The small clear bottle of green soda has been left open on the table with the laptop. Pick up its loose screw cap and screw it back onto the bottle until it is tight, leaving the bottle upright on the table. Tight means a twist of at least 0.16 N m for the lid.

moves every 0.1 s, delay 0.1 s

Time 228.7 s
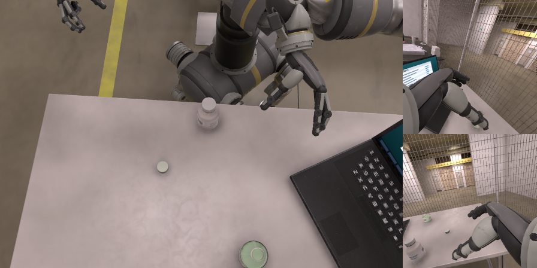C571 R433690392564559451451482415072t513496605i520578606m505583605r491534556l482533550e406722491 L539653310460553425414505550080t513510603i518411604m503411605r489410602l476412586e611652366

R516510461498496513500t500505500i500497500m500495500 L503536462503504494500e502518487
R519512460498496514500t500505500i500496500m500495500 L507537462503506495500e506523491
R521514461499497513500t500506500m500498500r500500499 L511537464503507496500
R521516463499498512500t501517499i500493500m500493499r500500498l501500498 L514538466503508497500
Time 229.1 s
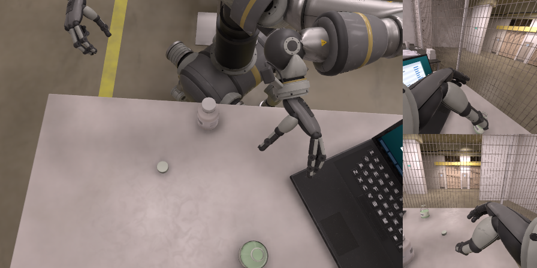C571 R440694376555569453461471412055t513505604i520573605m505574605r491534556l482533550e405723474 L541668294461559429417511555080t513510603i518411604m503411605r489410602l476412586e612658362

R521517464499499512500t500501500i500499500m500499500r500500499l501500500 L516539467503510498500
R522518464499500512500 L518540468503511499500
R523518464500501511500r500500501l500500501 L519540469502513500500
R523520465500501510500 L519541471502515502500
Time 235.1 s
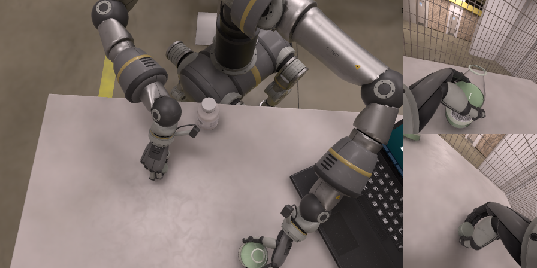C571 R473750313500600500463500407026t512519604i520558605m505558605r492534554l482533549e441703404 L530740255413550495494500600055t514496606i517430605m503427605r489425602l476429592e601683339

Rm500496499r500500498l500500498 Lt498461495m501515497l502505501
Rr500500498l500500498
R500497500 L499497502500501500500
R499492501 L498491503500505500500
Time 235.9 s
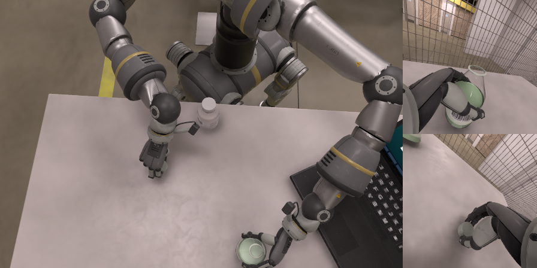C571 R473746314500600499463499407026t513519604i520558605m505557605r492534551l482534546e439701404 L528736259413550504505500600055t513496606i517430605m503427605r490425602l476428592e600678340

R496480510 L473490536500516500500
R495480512498500500500 L470492540500516500500e500492502
R494478514498500501500e484481510 L468494541500516500500
R493477516498499501500e483478511 L468495541500515500500
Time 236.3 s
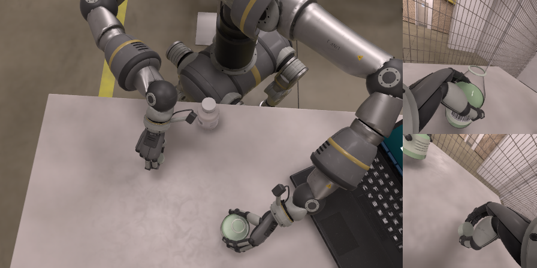C571 R471737318500600496463497407026t513519604i519558605m505557605r492534550l482534545e434697407 L517731274417550523527500596055t513496605i517430605m503427605r490425602l476428592e600673341

R492476517498499500500e482482513 L467497541501515500500
R491477518498499500500 L467498541500515500500
R490477518498499500500 L466499541500515500500
R489477518498499501500 L466499541500515500500
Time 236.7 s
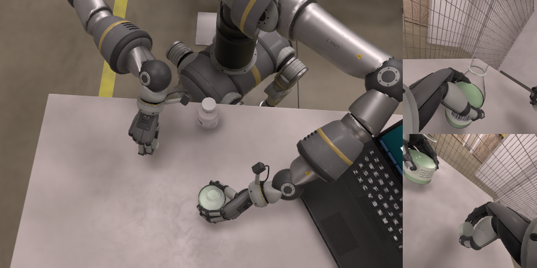C571 R468727325499600493465493407026t513519604i519558605m505557605r492534550l482534545e427689412 L503730292424550541548500588055t513496605i517430605m503427605r490425602l476428592e598672339

R489477519 L466499541500515500500
R489478519499500500500 L465500540500514500500
R489480518499499500500 L466500537500513500500e487513487
R489482516e493495509 L469500533500513500500e484510487
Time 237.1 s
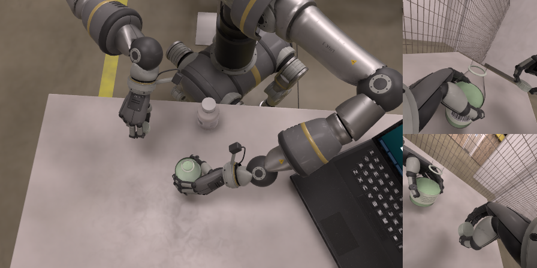C571 R463718333498600490465490407026t513519604i519558605m505557605r492534550l482534545e420684419 L488730310435550557565500576055t513496605i517430605m503427605r490425602l476428592e594674335

R489483515499499501500e489493514 L472499531500512500500t498462495r500507500l502504501e477498486
R488484516e494494509 L469501533500513500500e468490484
R485482518501499500500e489489518 L464501536499514500500
R484484518502498500500 L462502538500515500500
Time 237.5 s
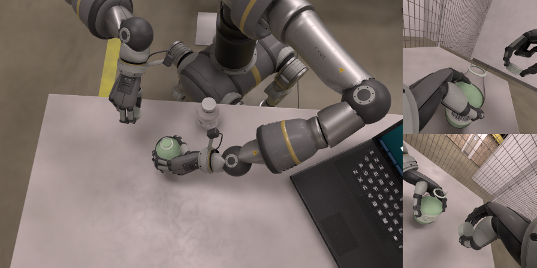C571 R458710340497599489467489406026t513519604i519558605m505557605r492534550l482534545e415682426 L476730324446550568578499562055t512496605i517430605m503427605r489425602l476428592e584675329

R484486517503498500500 L462503539500516501500l502503501
R484494514505498499500 L462506537500516501500
R484501512506498498500 L464507534500516500500
R487509508505499499500 L469509528500515500500
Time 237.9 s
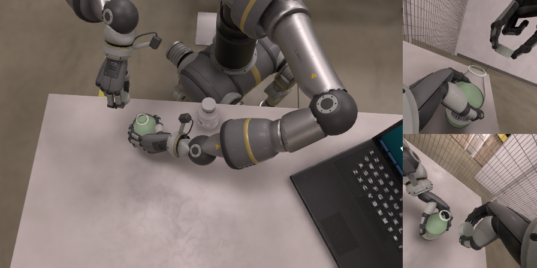C571 R452705347498600493469493405026t513519604i519558605m505557605r492534550l482534545e411678433 L460732341464550579591500542055t511496605i517430605m503427605r489425602l477427592e564673322

R492514505504499499500 L475510523500513500500t500463495r500507500l501502501
R497516502503499499500 L483512515500511500500
R498514500 L488511509500509500500
R499512500 L493510505500506500500
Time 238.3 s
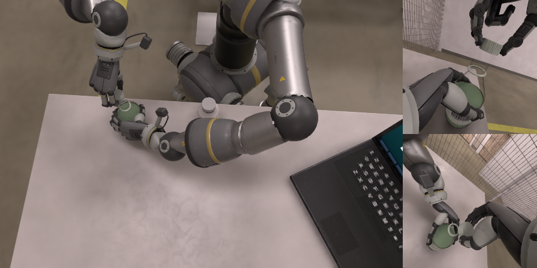C571 R448710349500600500471500404026t513519604i519558605m505557605r492534550l482534545e409681436 L450737351480550585597500523054t511496605i517430605m503427605r489425602l477427592e546674320

R500510500 L497509503500504500500
R501508500
R500506500 L500502500
R500504500 L500502500499500500500
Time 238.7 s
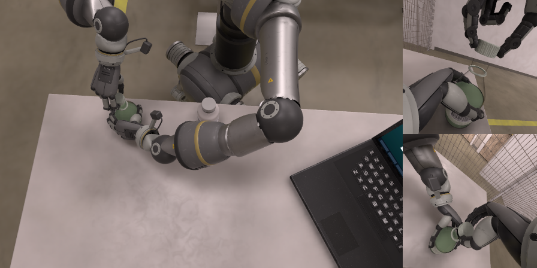C571 R448714349500600500471500404026t513519604i519558605m505557605r492534550l482534545e408683436 L448740353486549586599500516054t512496605i517430605m503427605r489425602l477427592e540676320

hold
hold
hold
R500501500t500509499i500496500m500495499r500501499
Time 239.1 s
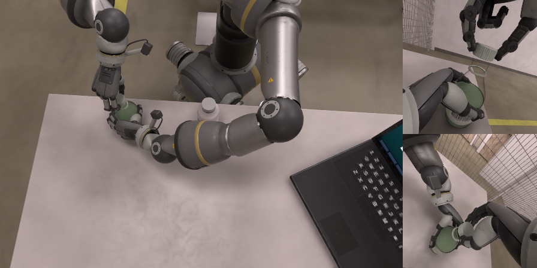C571 R448715350500600500471500404026t513519604i519558605m505557605r492534550l482534545e408684436 L448740353486550585599500516054t512496605i517430605m503427605r489425602l477427592e540676320

R501501501t501517496i500492499m500492497 L500501499
R501502501t502526492i499487497m500487495l500501499
R500502500t502526491r500501498
Rt502526491i498486496m499486495l500501498 Lt500463496i501524496l499502501
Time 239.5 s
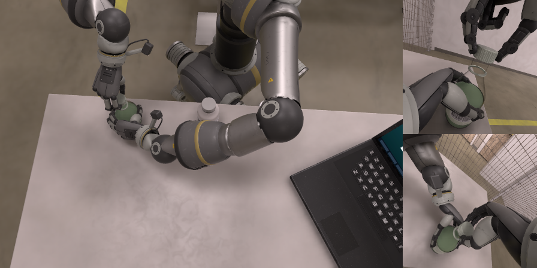C571 R448716350500600500471500404024t513520604i520557605m505557605r492535550l482534545e408684436 L448740353486550585599500516054t512496605i517430605m503427605r489425602l477427592e540676320

Rt503526491
Rr500500499
hold
hold
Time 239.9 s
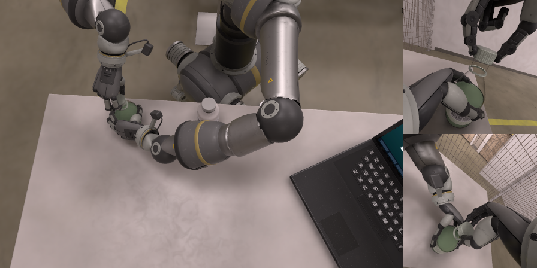C571 R448716350500600500471500404023t512520604i520557605m505556605r492536548l482535543e408684436 L448740353486550585599500516055t512496605i519430605m504427605r489425602l477427592e540676320

R500501500
R500502500
R499504500
R499504500
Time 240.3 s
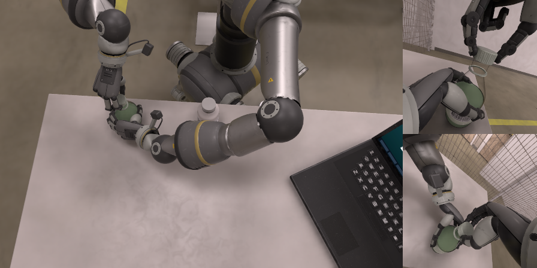C571 R448716350500600500471500404023t512520604i520557605m504556605r492536548l482535543e408685436 L448740353486550585599500516055t512496605i519430605m504427605r489425602l477427592e540676320

R500503501
hold
R499502500
R498502499
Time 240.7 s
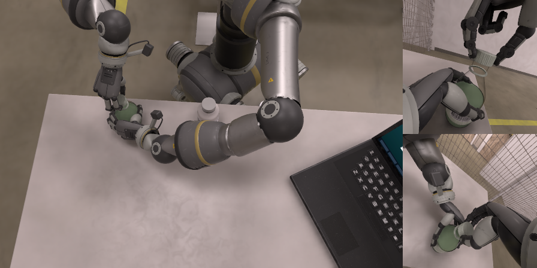C571 R448717350500600500471500404023t512520604i520557605m504556605r492536548l482535543e408685437 L448741353486550585599500516055t512496605i519430605m504427605r489425602l477427592e541676320

R498502498
R500501498
R502500499 Lt501463496i498524496r501507500l500502501
R502500500
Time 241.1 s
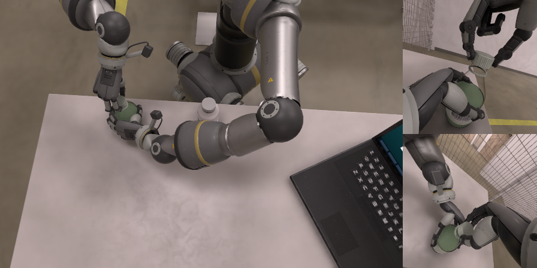C571 R448718350500600500471500404023t513520604i521557605m504556605r492536548l482535543e408685436 L448740353486550585599500516055t513496605i519430605m504427605r489425602l477427592e540676320

R501502501
R499503501
R499504500
R499505500
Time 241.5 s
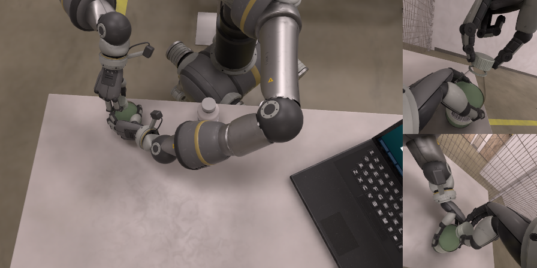C571 R448719350500600500471500404023t513520604i521557605m504556605r492536548l482535543e408686436 L448740353486550585599500516055t513496605i518430605m504427605r490425602l477427592e540676320

R500504500
hold
hold
R499503500501513500500
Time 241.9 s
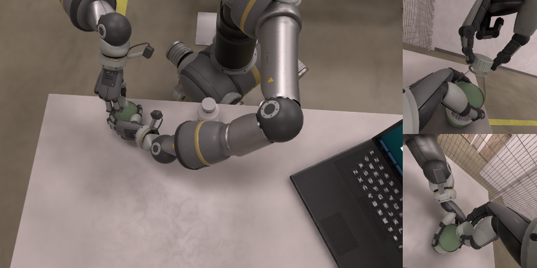C571 R448719350500600499471499404023t513520604i521557605m504556605r492536548l482535543e408686436 L448740353486550585599500516055t513496605i518430605m504427605r490425602l477427592e540676320

R499503500501527500500
R500503499501540500500
R499503500500549500500
R500503500500554500500e527475466
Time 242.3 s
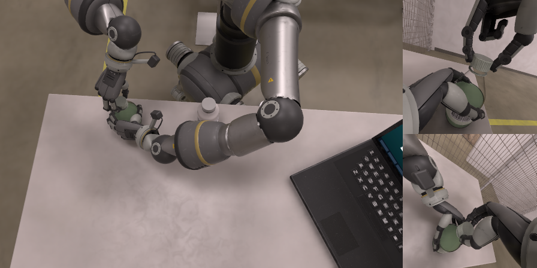C571 R448720350501600500441500419023t513520604i521556605m504556605r492536548l482535543e411684431 L448740353486550585599500516055t513496605i518430605m504427605r490425602l477427592e540676320

R500503500501555501500e533458468
R499503500501555501500e539453470
R499503500501556501500e538471472
R499502500500556500500
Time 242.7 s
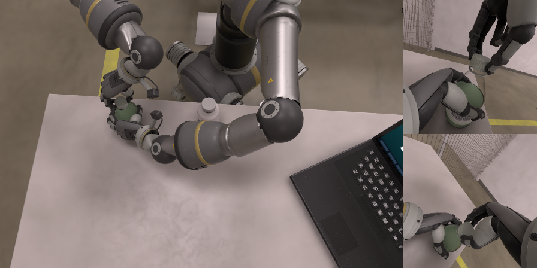C571 R448720350500600500401500484023t512520604i521556605m504556605r492536548l482535543e424670418 L448740353486550585599500516055t513496605i518430605m504427605r490425602l477427592e540676320

R499503500500555500500t505527491r499500499e529503477
R499503501501555500500e531495480
R500503501501555501500e533490482
R500503500500555501500e529493485
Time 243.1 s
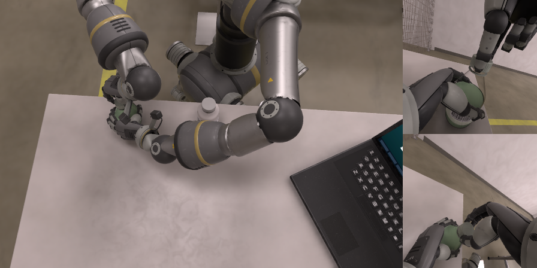C571 R448720350501600500420501560023t512520604i520556605m504556605r491536547l482535543e438667408 L448740353486550585599500516055t513496605i518430605m504427605r490425602l477427592e540676320

R499502499500555500500e525498488
R499502500500555500500e518503490
R499502499500555500500
R500503499500555500500i497486495
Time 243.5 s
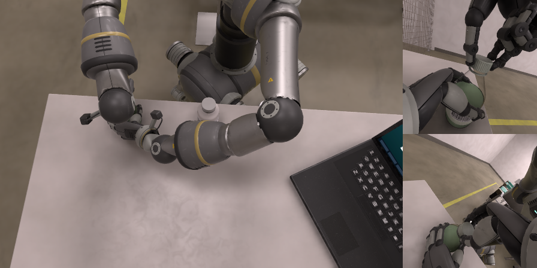C571 R448720350500600500487500599023t512520604i520556605m504556605r491536547l482535543e448665403 L448740353486550585599500516055t513496605i518430605m504427605r490425602l477427592e540676320

R499503500500555500500e471518510
R499503500500555500500e458520518
R498503500500555499500e452522526
R498503499500556500500e451519533 Lm500514498r500506500l501501500
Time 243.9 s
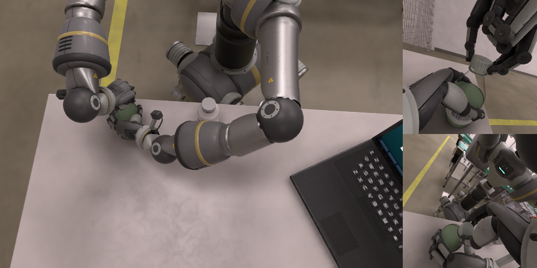C571 R449720350499600500561500579023t513520605i519556605m504556605r491536547l482535543e438672406 L448740353486550585599500516055t513496605i518430605m504427605r490425602l477427592e540676320

R499502499500555500500
R499502499500548499500
R499502500500540499500
R499502500500532500500
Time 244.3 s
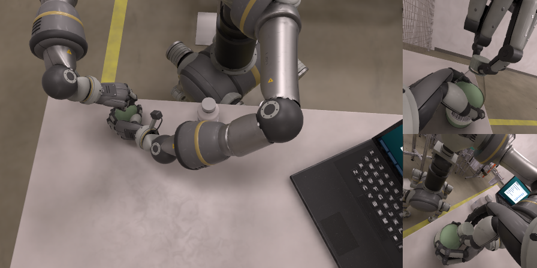C571 R448720350500600500599500515023t513520605i519556605m504556605r491536547l482535543e421676420 L448740353486550585599500516055t513496605i518430605m503427606r490425603l477427592e541676320

R499502500500527500500
R499502499500523500500
R499502500500521500500
R498502500499520500500t509527490i498487496
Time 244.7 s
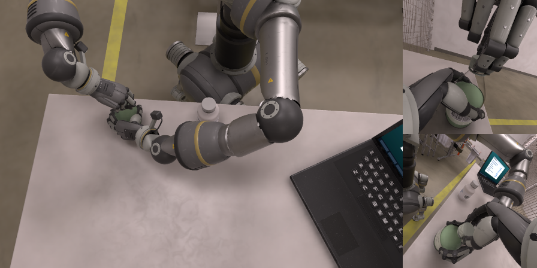C571 R449720350500600500597500475023t509520604i519556605m505556605r491536547l482535543e414673429 L448740353486550585599500516055t513496605i518430605m503427606r490425603l477427592e540676320

R498502499499518500500
R498502499500517500500t512527490m500486494
R499502499500516500500
R498503500500516500500
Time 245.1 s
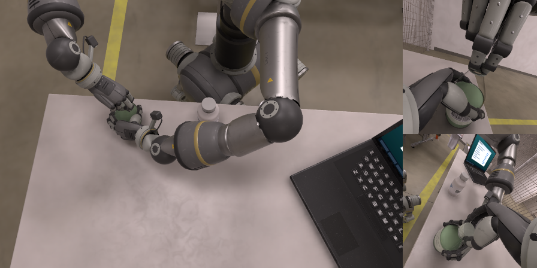C571 R449720350500600500588500452023t507521604i520555605m505557605r491536547l482535543e412669434 L448740353487550585599500515055t513496605i518430605m503427606r490425603l477427592e540676320

R498502500500515500500t514527490
hold
R498502499500504500500
Rt516527490 Lt501462495l499502500
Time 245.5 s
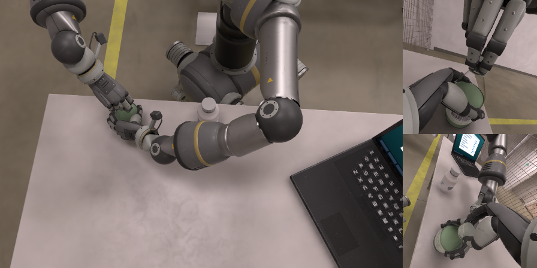C571 R449720350500600500578499437023t507521604i520555605m506558605r491536547l482535543e411666437 L448740353487550586599500515055t512496605i518430605m503427606r490425603l477427592e540676320

hold
Rt513521494i498490497m499488496
R498502499500498501500t505507499i499497499m500496499
R498501499500494501500t500499500i500501500m500501500
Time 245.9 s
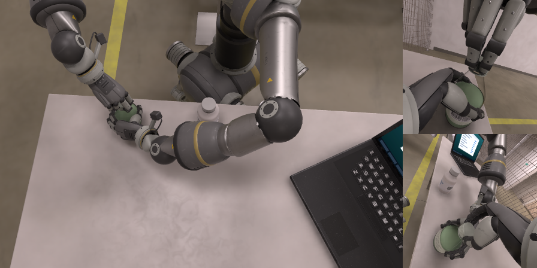C571 R449720350501600500578499437023t507521604i520555605m506558605r491536547l482535543e411666437 L448740353487550586599500515054t512496605i518430605m503428606r490425603l476427592e540676320

R499501499501494500500
R499500500501495500500t501499500i500501500
R499500500500497500500m500501500
R499500500500498500500t501497500i499503500m500503500
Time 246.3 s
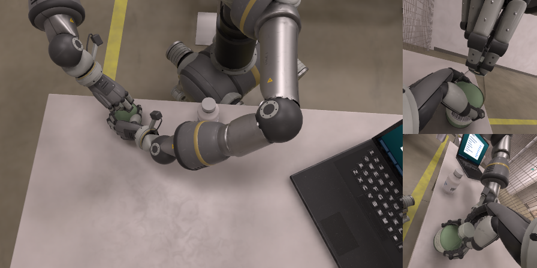C571 R448720350500600500583500444027t506519604i521557605m506559605r491536547l482535543e411668436 L448740353487550585599500516054t513496605i518430605m503427606r490425603l476427592e540676320

Rt502493500i499507500m500507500r500500501l500500501
R500499499t503491500i499512500m499510499r500499503l501498503
R501489500499500501500t504493501i499511500m499507500r501497504l501498504
R501479500498499501500i500505500m499503500r500499505l500499502
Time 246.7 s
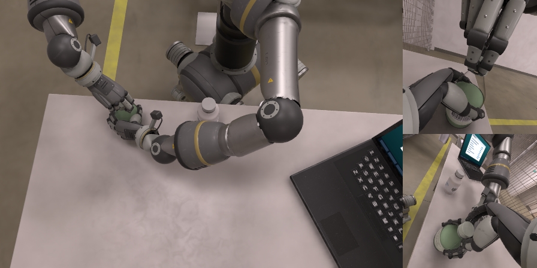C571 R448720350500600500584500446039t509513604i520564605m506566605r491535548l482534544e411668436 L448740353486550585599500516054t513496605i518430605m503427606r490425603l476428592e541676320

R501474501494497502500t502499500l500500501
R501476502491496503500i500498500r500500503l500500501 L500500500
R501478504488495505500i500499500r500500502 L502494498501497500500
R502479504487495505500t501500500r500500502l500500501 L506488496501493500500
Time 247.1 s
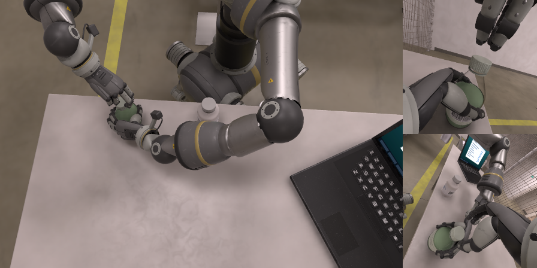C571 R448710350497600492586498449046t512510604i520569605m505569605r491534553l482533547e411664439 L448740353486550585599500516054t513496605i518430605m503427606r490425603l476427592e541676320

R503481503488495505500r500500502l500500501 L512484490500490500500l501500500
R503484503490495504500l500500501 L518484484500488500500
R502486503492496503500l501500501 L525486477500486500500
R502488503493497502500l501500501 L531489471500485500500e548500507
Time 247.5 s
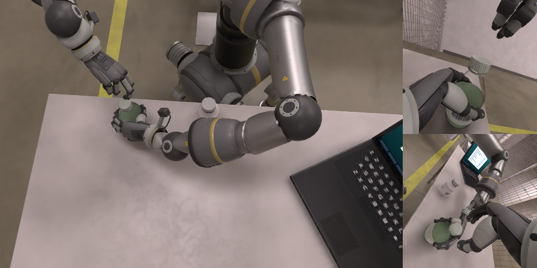C571 R449702351491596475590496456046t512510604i520569605m505569605r492534555l481533548e410661444 L452735349475550583596500529054t513496605i517430605m503427606r489425603l476427592e551673320

R502492502l501500501 L535491466500484500500e553500511
Rl500500501 L538493463500484499500e551501514
R500500500500500500500l500500501 L538495461500484499500
L537498461500485500500
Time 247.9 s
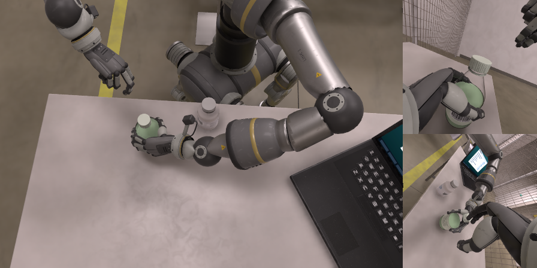C571 R450698351490594468591495458046t512510604i520569605m505569605r492534556l482533549e409659447 L466731335456550575586500551054t513496605i517430605m503427606r489425603l477427592e573673325

L535498462500486500500
Re500500500 L534498464500487500500e529500516
L534498463500486500500e523495516
L536499461499486499500
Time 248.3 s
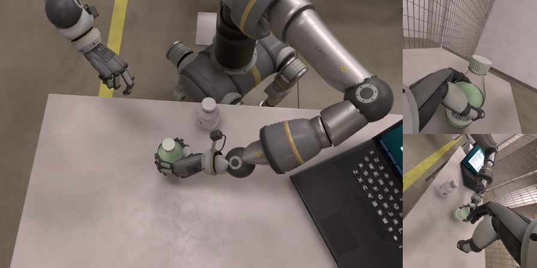C571 R450698351490594468591495458046t512510604i520569605m505569605r492534556l482533550e409660447 L481730319441549564573500568054t513496605i517430605m503427606r489425603l477427592e589675332

L537500459499486499500
L536500459500485500500
L535500459500485500500
L535500459500485500500
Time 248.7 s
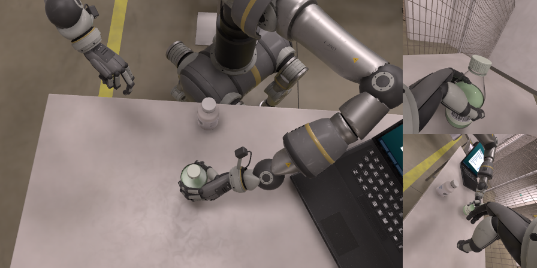C571 R450699351491594468591495458046t512510604i520569605m505569605r492534556l482533550e409659447 L495730301429550550557500582054t513496605i517430605m503427606r489425603l477427592e596672337

L535501459500485499500
L534502459500485499500
L533503458500485500500
L532504459500485500500
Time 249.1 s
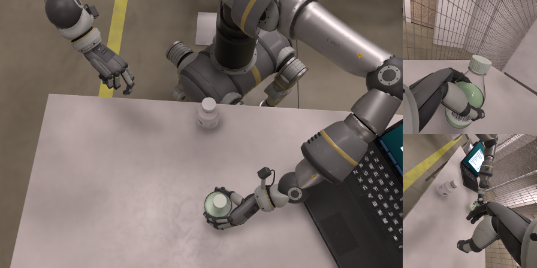C571 R450698351490594468591495458046t512510604i520569605m505569605r492534556l482533550e409659447 L510730283420550533538499593054t513496605i517430605m503427606r489425603l477427592e599671340

L531506460500484500500
R500500500 L529507462499484500500
L524509467500485500500
L520511472500487499500
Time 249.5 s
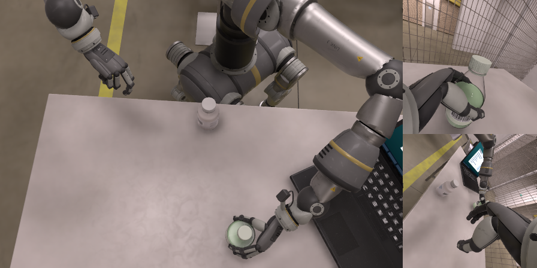C571 R450698351490594468591495458046t512510604i520569605m505569605r492534556l482533550e409659447 L523733266414550514516500599054t513496605i517430605m503427606r489425603l477427592e600674340

L514512480500489499500
L510512487500490500500
L505510493500492500500
L502509497500495500500
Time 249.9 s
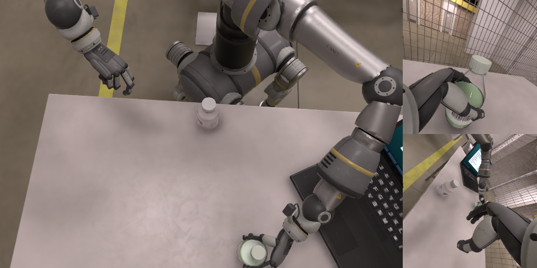C571 R450699351490594468591495458046t512510604i520569605m505569605r492534556l482533550e409659447 L530738256413550500499499600054t513496605i517430605m503427606r489425603l477427592e600679339

R500500500 L501506499
L500503500500499500500t499463495l501502500
hold
hold
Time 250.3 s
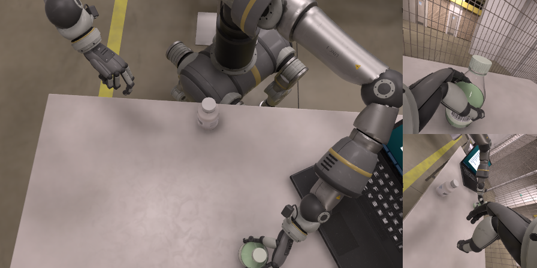C571 R450698351490594468591495458046t512510604i520569605m505569605r492534556l482533550e409659447 L530740255413550495494500600054t513496605i517430605m503427606r490425603l477427592e601682339

Lt499468497i500521497m501512498r500505500
Lt499487501i500509500m500505500r500502500l500501500
Lt500501500i499500500m499500500r500499500
Li499499500m500499500l500499500
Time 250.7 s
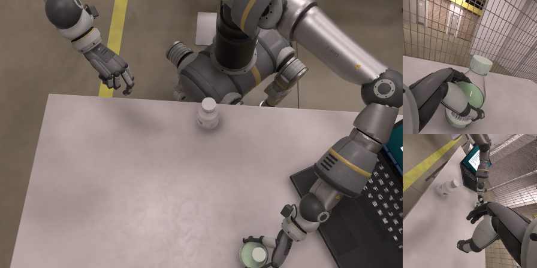C571 R450699351490594468591495458046t512510604i520569605m505569605r492534556l482533550e409659447 L530740255413550495494500600055t513497605i518430605m504427606r490425602l477427592e601682339

Lm500499500r500499500
L500501500500500500500t500498501i500499500m500499500r500499500
Lt500499501i500498500m500498500r500498500l500498500
Lt500504500i500493500m500492500r500494500l500493498
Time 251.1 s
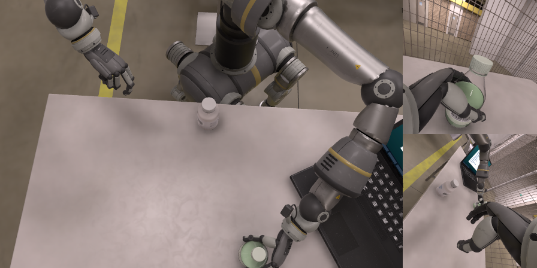C571 R450699351490594468591495458046t512510604i520569605m505569605r492534556l482533550e409659447 L530741255414550495494500600061t513500605i517427605m503425606r490423602l477426592e601682339

Lt499508498i500486499m500486499r500491500l500490496
Lt499510497i500485498m500487499r500490500l499489495
L500500500t499509497i500491499r500493500
Lt500504499i500496500r500496500l499495497
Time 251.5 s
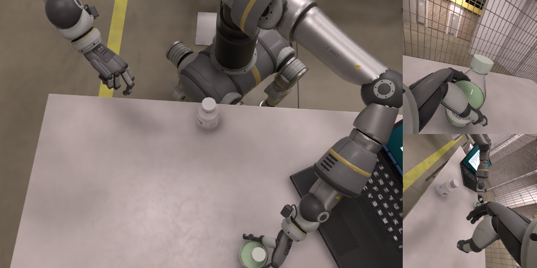C571 R450699351490594468591495458046t512510604i520569605m505569605r492534556l482533550e409659447 L530741255414550495494500600080t513508604i518414604m503413605r490414603l477417588e601682339

Lt500500501l500498499
Li500501500
hold
hold
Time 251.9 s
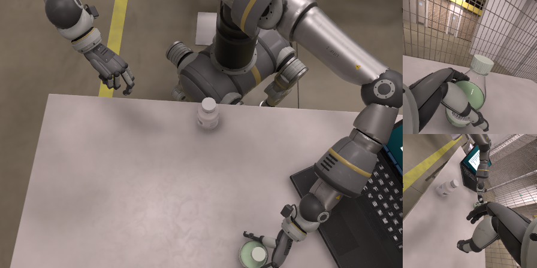C571 R450698351490594468591495458046t512510604i520569605m505569605r492534556l482533550e409659447 L530741255413550495494500600080t512512603i518411604m503410605r489410603l476413586e601682339

hold
L501500500
L503500500t501497501
L509499500i500498499
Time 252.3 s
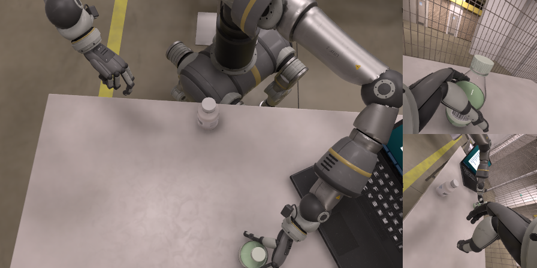C571 R450699351490594468591495458046t512510604i520569605m505569605r492534556l482533550e409659447 L530741255413550495494500600080t512512602i518412605m503410605r489410603l476412586e601682339

L517497501t501497501
L528493502t500497501i500497499
L535489502t500500501i500497499
L538484502
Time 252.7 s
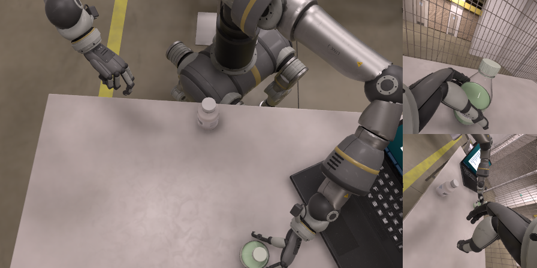C571 R450699351490594468591495458046t512510604i520569605m505569605r492534556l482533550e409659447 L537739255414550495494500600080t513509603i518413605m503410605r489410603l476412586e602678341

L538480502t500502500e505479511
L532478502
L525480502
L514488501
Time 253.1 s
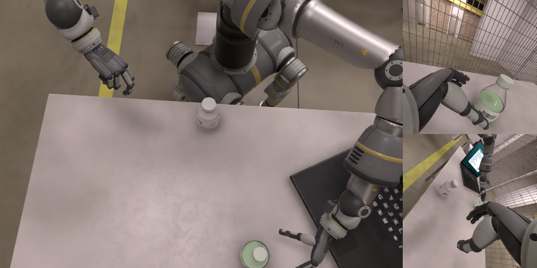C571 R450699351491594468591495458046t512510604i520569605m505569605r492534556l482533550e409660447 L553731256413550495494500600080t513510603i518411604m503410605r489410603l476412586e604669345

L505495500
hold
hold
hold
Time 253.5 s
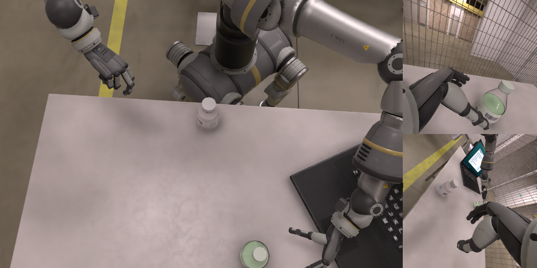C571 R450699351490594468591495458046t512510604i520569605m505569605r492534556l482533550e409660447 L556728256413550495494500600080t513510603i518411604m503410605r489410603l476412586e604666347

hold
L500501500
hold
hold
hold
